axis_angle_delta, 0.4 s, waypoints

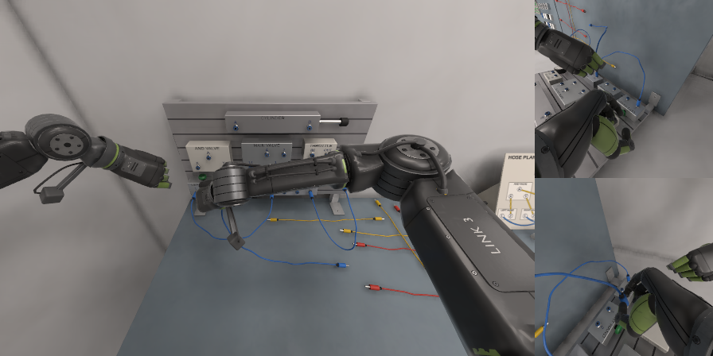R 488 130 1069, 72 -18 -67, 0 97 -26, 2, tips 18 34 106, 19 58 108, 6 44 64, -10 42 57, -22 42 51. L 520 327 1134, 73 29 -62, 6 88 48, 13, tips 17 -27 107, 17 -67 108, 6 -43 74, -10 -41 66, -21 -39 60. Base. Head 0 37. Camera 110 3 1445, 80 0 -61, 0 -100 0

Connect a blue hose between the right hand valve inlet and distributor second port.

right position: 3.8 0.1 -4.7; rotation: -0.06 0.98 0.20 2.8; gripper: 0.1; thumb: 0.0 0.3 -0.1; index: 0.1 -0.4 -0.2; middle: 0.0 0.0 0.0; ring: 0.0 0.0 0.0; little: 0.0 0.0 0.0
left position: 0.5 0.6 0.4; rotation: 0.98 -0.21 -0.02 0.6; gripper: 1.3; thumb: 0.0 0.0 0.0; index: -0.1 0.0 0.0; middle: 0.0 0.0 0.0; ring: 0.0 0.0 0.0; little: 0.0 0.0 -0.1
base: 0.0 0.0 0.0
